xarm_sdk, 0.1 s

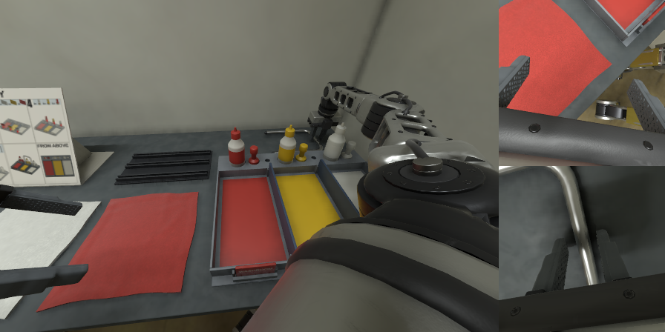R 355 -739 844, 13 -11 -98, -64 -77 0, 33. L 354 31 1009, -5 -58 -81, -100 9 0, 109. Base. Head -45 40. Camera 100 -60 1230, 54 -54 -64, -71 -71 0
right.set_servo_cartesian([354.5, -738.7, 843.8, 179.8, -10.0, -39.6])
right.set_gripper_position(255)
left.set_servo_cartesian([353.7, 31.4, 1009.1, -179.9, -35.7, -95.2])
left.set_gripper_position(846)
base.move(0.0, 0.0, 0.0)
head.move(-45.1, 40.0)

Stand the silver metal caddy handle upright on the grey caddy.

right.set_servo_cartesian([355.9, -737.2, 840.8, 179.8, -10.0, -39.6])
left.set_gripper_position(850)
